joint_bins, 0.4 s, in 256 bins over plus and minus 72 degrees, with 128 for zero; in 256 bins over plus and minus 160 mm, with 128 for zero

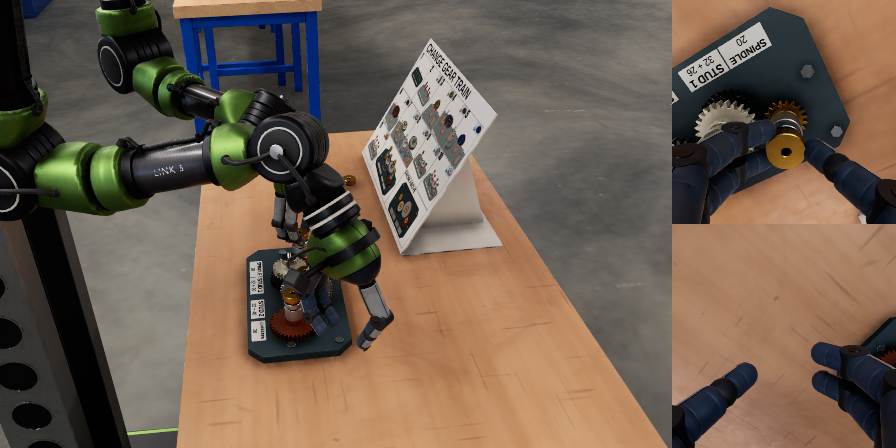R joints 15 -17 121 -20 -69 -150, 391 -340 160, 0 0 -100, -72 69 0, 38, tips 0 -28 145, 12 27 146, -12 27 147. L joints -50 -3 95 -39 -103 -78, 351 1 85, 0 0 -100, 54 84 0, 19, tips 0 22 145, 12 -14 146, -12 -15 147. Torso joints 845. Base. Camera 327 -951 698, 8 84 -53, 99 -10 -2

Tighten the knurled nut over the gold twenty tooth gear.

128 128 128 128 128 128 77 128 128 128 128 128 128 128 128 128 130 117 139 134 168 81 9 128 125 127 128 130 127 128 130 127 128 128 128 128
